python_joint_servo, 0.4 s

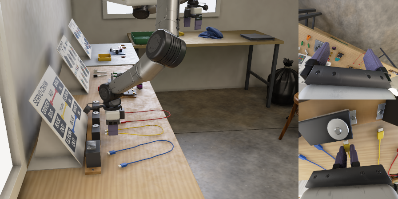R joints -28 44 -89 96 -34 -56 -52, -200 -234 867, 0 0 -100, 33 95 0, 13. L joints 39 35 -47 112 54 -109 55, 458 189 1182, 0 0 -100, 0 -100 0, 94. Torso joints 642. Base. Camera -618 -1353 1475, 43 82 -37, 89 -46 0
right.servo_j([-0.496, 0.761, -1.547, 1.667, -0.586, -0.985, -0.905])
right.gripper.move(0.013)
left.servo_j([0.683, 0.613, -0.827, 1.955, 0.948, -1.907, 0.961])
left.gripper.move(0.094)
torso.move(0.642)
base.move(0.000, 0.000, 0.000)

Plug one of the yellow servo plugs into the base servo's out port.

right.servo_j([-0.502, 0.754, -1.547, 1.659, -0.592, -0.985, -0.899])
right.gripper.move(0.006)
